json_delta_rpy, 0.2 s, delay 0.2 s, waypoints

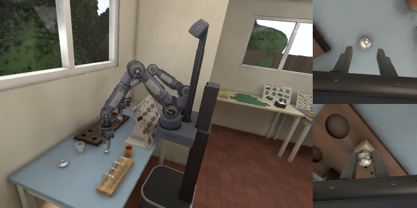R 532 81 82, -1 0 -100, -85 53 1, 28. L 378 458 64, 0 0 -100, -90 43 0, 46. Base. Camera -175 1153 721, 31 -87 -37, -92 -38 11

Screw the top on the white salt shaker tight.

{"right": {"position": {"x": 0.0, "y": 1.1, "z": 1.7}, "rotation": {"roll": -0.1, "pitch": 0.0, "yaw": -2.1}, "grip": 0.00}, "left": {"position": {"x": -0.3, "y": -0.1, "z": 0.9}}, "base": {"forward": 0.5, "left": -0.3, "turn_left": 0.0}}
